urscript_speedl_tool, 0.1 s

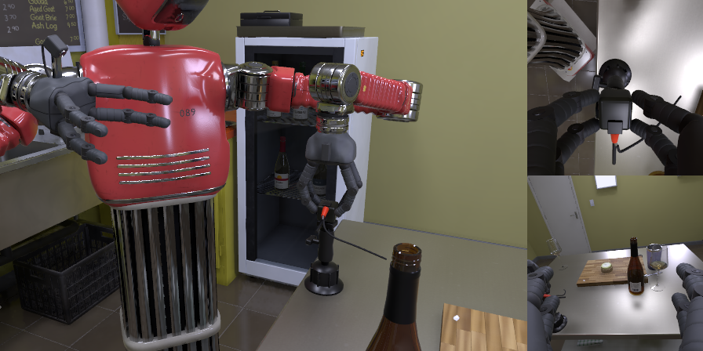R -176 122 590, 93 22 -31, -34 11 -93, 126, tips 18 -74 147, 18 74 147, -18 74 147, -18 -74 147. L 129 324 808, 0 100 0, 93 0 -35, 32, tips 18 24 146, 18 -24 146, -18 -24 146, -18 24 146. Camera 505, 0 31 95, 100 -1 0

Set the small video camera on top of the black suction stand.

speedl(in_tool([0.000, 0.000, 0.000, 0.00, 0.00, 0.00]), a=5) # right
rq_move(0) # right
set_thumb([0.000, 0.000, 0.000]) # right
set_index([0.000, 0.000, 0.000]) # right
set_middle([0.000, 0.000, 0.000]) # right
set_ring([0.000, 0.000, 0.000]) # right
speedl(in_tool([0.000, 0.000, 0.000, 0.00, 0.00, 0.00]), a=5) # left
rq_move(190) # left
set_thumb([0.000, 0.000, 0.000]) # left
set_index([0.000, 0.000, 0.000]) # left
set_middle([0.000, 0.000, 0.000]) # left
set_ring([0.000, 0.010, 0.004]) # left
